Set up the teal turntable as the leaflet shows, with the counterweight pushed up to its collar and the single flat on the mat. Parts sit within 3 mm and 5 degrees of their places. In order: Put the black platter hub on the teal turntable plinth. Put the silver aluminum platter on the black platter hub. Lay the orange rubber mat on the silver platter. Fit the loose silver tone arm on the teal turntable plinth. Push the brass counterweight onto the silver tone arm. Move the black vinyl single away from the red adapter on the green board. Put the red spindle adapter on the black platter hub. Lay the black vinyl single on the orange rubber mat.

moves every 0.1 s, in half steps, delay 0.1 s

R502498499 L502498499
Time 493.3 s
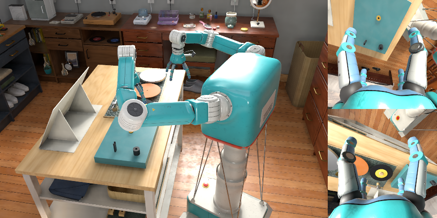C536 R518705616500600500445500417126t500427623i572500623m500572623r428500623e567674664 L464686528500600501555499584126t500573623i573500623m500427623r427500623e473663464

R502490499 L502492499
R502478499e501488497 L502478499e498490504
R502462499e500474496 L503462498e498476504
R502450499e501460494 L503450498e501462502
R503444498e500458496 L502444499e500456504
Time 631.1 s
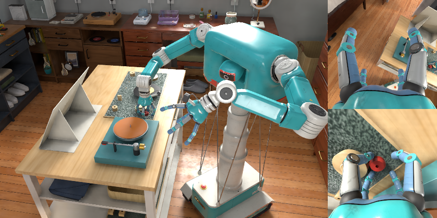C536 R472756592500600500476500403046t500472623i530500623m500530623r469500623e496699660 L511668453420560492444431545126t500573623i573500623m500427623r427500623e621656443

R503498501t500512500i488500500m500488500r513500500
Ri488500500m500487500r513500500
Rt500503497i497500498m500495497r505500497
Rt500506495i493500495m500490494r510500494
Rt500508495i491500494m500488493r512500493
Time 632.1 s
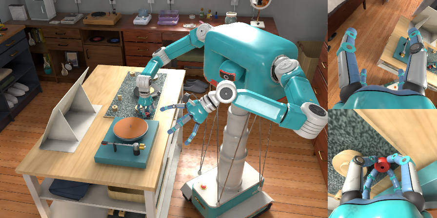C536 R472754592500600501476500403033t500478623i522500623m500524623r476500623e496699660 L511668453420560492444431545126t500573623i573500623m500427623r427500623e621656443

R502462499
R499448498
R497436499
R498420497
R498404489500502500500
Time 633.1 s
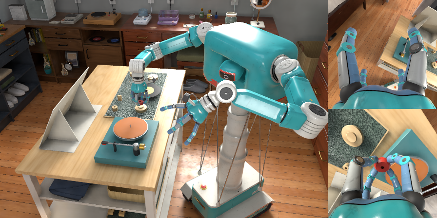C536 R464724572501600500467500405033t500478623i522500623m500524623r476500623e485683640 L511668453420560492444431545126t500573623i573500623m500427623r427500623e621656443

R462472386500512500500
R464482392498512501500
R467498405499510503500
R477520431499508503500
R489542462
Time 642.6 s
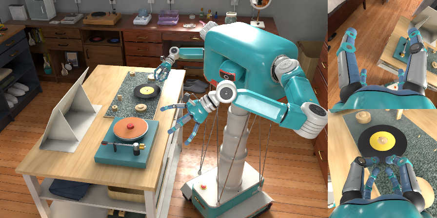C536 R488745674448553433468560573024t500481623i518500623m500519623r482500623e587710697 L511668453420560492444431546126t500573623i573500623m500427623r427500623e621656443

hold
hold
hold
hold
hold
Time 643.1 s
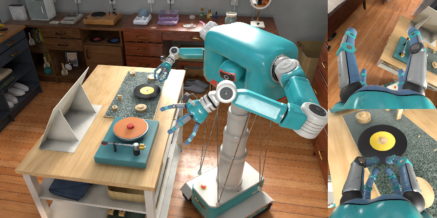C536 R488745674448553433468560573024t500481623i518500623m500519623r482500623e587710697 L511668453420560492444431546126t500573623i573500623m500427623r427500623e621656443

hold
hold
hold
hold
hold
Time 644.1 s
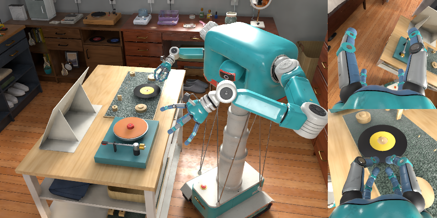C536 R488745674448553433468560573024t500481623i518500623m500519623r482500623e587710697 L511668453420560492444431546126t500573623i573500623m500427623r427500623e621656443

hold
R495516496
R493536493
R492536491
R493524493
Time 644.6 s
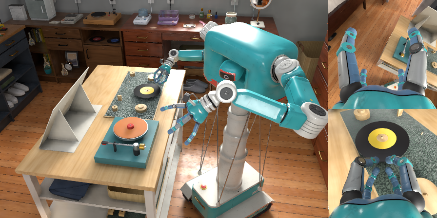C536 R486752672448553433468561573024t500481623i518500623m500519623r482500623e585713695 L511668453420560492444431546126t500573623i573500623m500427623r427500623e621656443

R494510494
R497502495
R495498492
R490496488
R487496484
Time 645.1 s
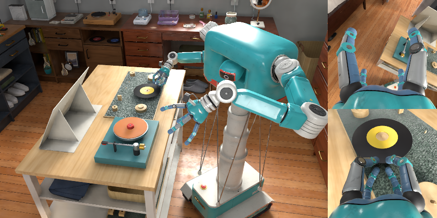C536 R484753670448553433468560573024t500481623i518500623m500518623r482500623e583714694 L511668453420560492444431546126t500573623i573500623m500427623r427500623e621656443

R487496484
R491496487
R495496492
hold
hold
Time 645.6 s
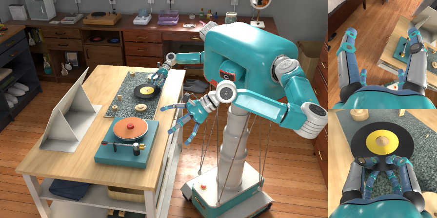C536 R482753667448553433468560573024t500481623i518500623m500518623r482500623e581715694 L511668453420560492444431546126t500573623i573500623m500427623r427500623e621656443

hold
Rt500505500i495500500m500495500r505500500
R500498500
Ri494500500m500495500r505500500
Rt500505500i494500500m500495500r505500500
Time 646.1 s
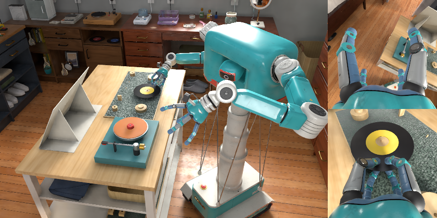C536 R482753667448553433468560573015t500486623i514500624m500514623r486500623e581715694 L511668453420560492444431546126t500573623i573500623m500427623r427500623e621656443

Ri494500500m500495500r505500500
Rt500505500i494500500m500494500r505500500
Rt500505500i499500499m500499499r501500499
Rt500505500
R502494499497500502500t500501499i494500497m500495498r504500498
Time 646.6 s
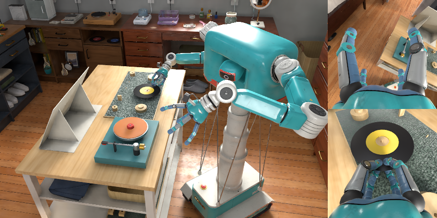C536 R482753667447552433468561573008t500492624i511500623m500513624r487500624e581715694 L511668453420560492444431546126t500573623i573500623m500427623r427500623e621656443

R503490501492500505500t500509494i482500491m500481490r518500491
R501484502486500511500t500517488i472500481m500470480r529500481
R501480502482502516500t500522484i466500472m500465472r534500473
R501480502479500519500t500521484m500467473r532500474
R502478503475500521500m500469474r530500475
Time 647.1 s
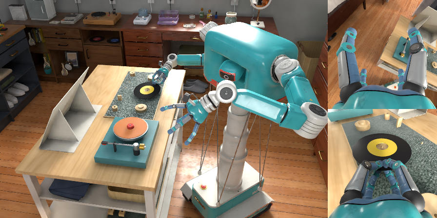C536 R482749667442536427460566564000t500494622i507500623m500508622r493500622e583718689 L511668453420560492444431545126t500573623i573500623m500427623r427500623e621656443

R502472503471500521500i468500472m500470475r529500476
R501464502471500521500
R499458503474500522500
R498452501477500520500
R499444498483498514500
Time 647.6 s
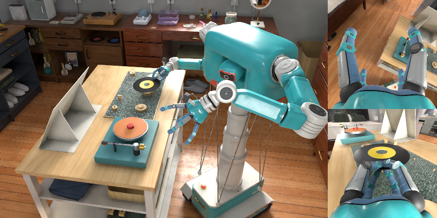C536 R482737668438503422446571545000t500494622i506500622m500507622r493500622e581723682 L511668453420560492444431546126t500573623i573500623m500427623r427500623e621656443

R500434496492494505500
R495436477498488501500
R485444448502482499500
R476460418503478498500
R470476398503478498500
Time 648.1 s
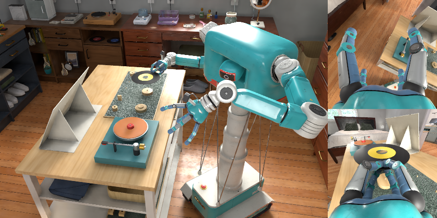C536 R479725657448502414441571538000t500494622i506500622m500507622r493500622e577722685 L511668453420560492444431546126t500573623i573500623m500427623r427500623e621656443

R469486389503476498500m500471477r528500478
R468488388503476498500
R465488391504476500500
R465490391503476501500i468499472
R466488389503476498500
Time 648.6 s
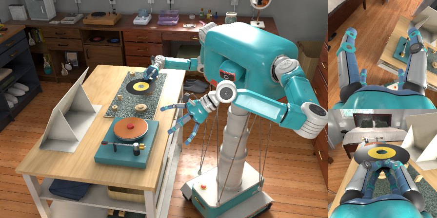C536 R471722626469505405434571525000t500494622i506500622m500507622r493500622e559725682 L511668453420560492444431546126t500573623i573500623m500427623r427500623e621656443

R464486390503476498500
R465486391504478500500
R467490390504478500500i468499471r528499478
R468490388504476500500
R465488387504476500500
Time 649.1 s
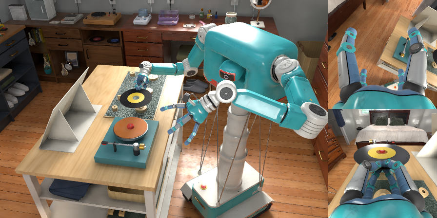C536 R462720595492509401431571513000t500494622i506500622m500507622r493500622e534725671 L511668453420560492444431546126t500573623i573500623m500427623r427500623e621656443

R464486385503476501500
R468488388503476501500
R472500399504478500500i468499470m501472477r527499478
R476522418506482501500
R483542444503488501500i468499470m501472478r527499479
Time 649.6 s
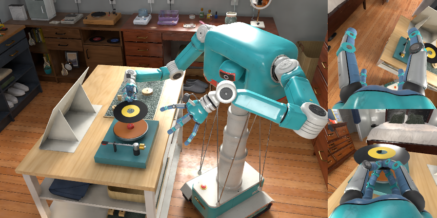C536 R453721566513513402429571500000t500494622i506500622m500507622r493500622e512718650 L511668453420560492444431545126t500573623i573500623m500427623r427500623e621656443

R491552472501492502500i468499470m501472478r527499479
R497548492i468499470m501472478r527499479
R500534500500498500500i467499470m501472478r527499479
R501518502i467499470m501472478r527499479
Ri467499470m501472478r527499479
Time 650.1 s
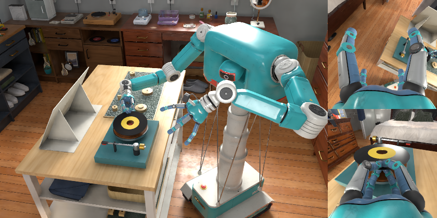C536 R452733563517513402429570497000t500494622i506500622m500507622r493500622e509717643 L511668453420560492444431545126t500573623i573500623m500427623r427500623e621656443

R501496502i467499469m501472478r527498479
Ri467499469m501472478r527498479
Ri467498469m501472478r527498479
R501498502i467498469m501472478r527498479
R501502502i467498468m501472478r527498479
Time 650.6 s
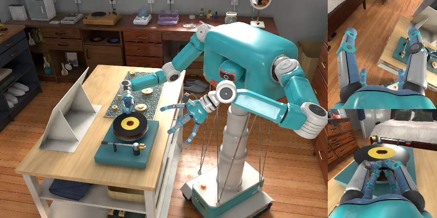C536 R452733563517514402429570497000t500494622i506500622m500507622r493500622e509717643 L511668453420560492444431545126t500573623i573500623m500427623r427500623e621656443

R499504503498500501500i467498468m501472478r527498479
R499504503497500502500i467498468m501472478r527498479
R499504503i467498468m501472478r527498479
R501502502i467498468m501472478r527498479
R503502501i467498468m501472478r527498479
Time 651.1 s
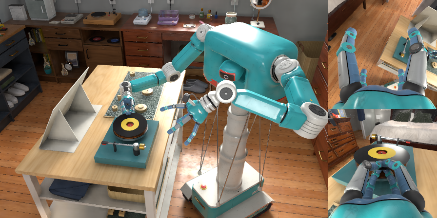C536 R452735563517512402428570497000t500494622i506500622m500507622r493500622e509717643 L511668453420560492444431546126t500573623i573500623m500427623r427500623e621656443

R503504501i467498468m501472479r527498480
R501504502i467498468m501472479r527498480
R501502502i467498468m501472479r526498480
R503500501i467498467m501472478r526498479
Ri467498467m501473478r526498479
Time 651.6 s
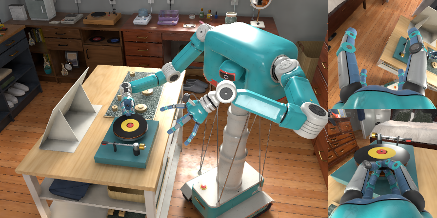C536 R452737563517512402428570496000t500494622i506500622m500507622r493500622e509717642 L511668453420560492444431545126t500573623i573500623m500427623r427500623e621656443

Ri467498467m501473478r526498479
Ri467498467m501473479r526498480
Ri466498467m501473479r526497480
Ri466498467m501473479r526497480
R500496500506500501500t500511493i480498486m501485491r514498491
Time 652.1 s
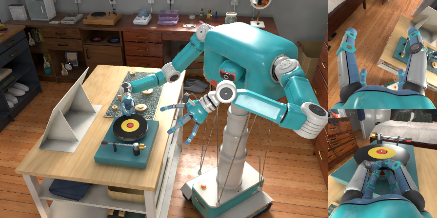C536 R452737563517513402428570497000t500494622i506500622m500507622r493500622e509717642 L511668453420560492444431546126t500573623i573500623m500427623r427500623e621656443

R501494502518500502500t500499500i499500500m500499500r501500500
R500492504527500504500t500499500i501500500m500501500r499500500
R500492507529500505500t500498500i503500500m500502500r498500500
R499492510527500504500t500497499i503500499m500503499r497500499
R499494513522500505500t500497499i503500499m500503499r497500499
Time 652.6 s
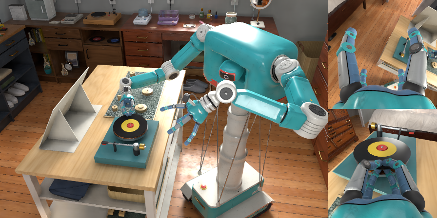C536 R452737565516536408426566513008t500490622i510500623m500511623r489500623e507715648 L511668453420560492444431545126t500573623i573500623m500427623r427500623e621656443

R500496514517500504500t500497499i503500499m500503499r497500499
R500498514511500502500i502500500
R499500517507500500500t500500501i501500500m500501500r499500500
R497500521
R497496525t500500501i501500501
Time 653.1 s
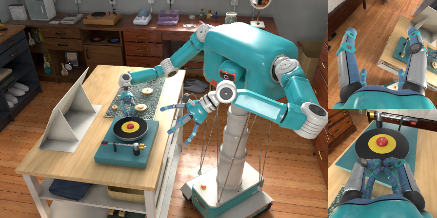C536 R451737569516544411425564518012t500488622i512500622m500513622r487500622e506713651 L511668453420560492444431545126t500573623i573500623m500427623r427500623e621656443

R496490531t500498501i502500501m500501501r499500501
R497488525
R499490513r499500501
Rt500499500i501500500
Rt500499500
